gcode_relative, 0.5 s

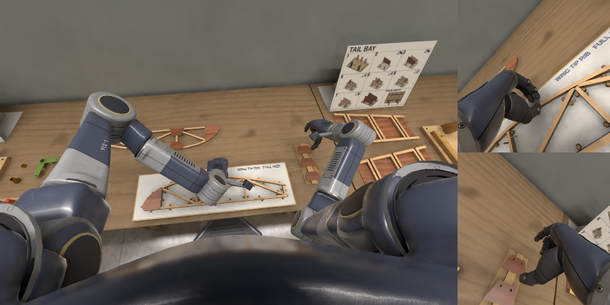R 444 -393 94, 0 0 -100, 100 0 0, 52, tips 15 1 125, 15 93 125, 6 43 74, -10 40 66, -21 39 60. L 331 -7 55, 1 0 -100, -99 15 -1, 7, tips 16 -37 122, 23 -59 124, 6 -60 124, -10 -40 63, -21 -39 57. Base. Head -6 63. Camera 96 -8 717, 45 -4 -89, -10 -100 0

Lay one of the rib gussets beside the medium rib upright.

T1 G91 G1 X0.0 Y0.1 Z0.0 A0.0 B0.0 C0.0 S52.0
T2 G91 G1 X11.8 Y73.5 Z43.2 A0.0 B-0.1 C1.4 S18.6
T2 M100 (thumb) -1.7 8.6 2.5
T2 M100 (index) 0.8 -5.8 0.8
T2 M100 (middle) 0.7 -4.5 1.3
T2 M100 (ring) 0.1 -0.3 3.9
T2 M100 (little) -1.1 0.0 3.9
